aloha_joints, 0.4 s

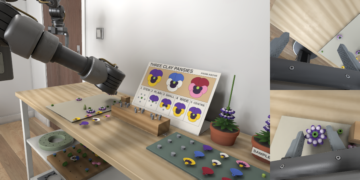R joints 58 26 -68 85 -38 -48 -87, 708 -128 62, 71 19 -68, 25 -97 0, 50. L joints 125 18 -120 82 -78 35 168, 583 215 315, 0 0 -100, 34 -94 0, 110. Torso joints 709. Base. Camera -183 -893 399, 81 53 -26, 56 -82 6
[2.179, 0.322, -2.098, 1.430, -1.357, 0.610, 2.931, 1.00, 1.018, 0.453, -1.179, 1.487, -0.665, -0.832, -1.522, 0.45, 0.709, 0.000, 0.000, 0.000]

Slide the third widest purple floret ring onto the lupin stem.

[2.179, 0.323, -2.098, 1.430, -1.356, 0.609, 2.931, 1.00, 1.045, 0.629, -1.036, 1.720, -1.000, -0.886, -1.235, 0.40, 0.709, 0.000, 0.000, 0.000]
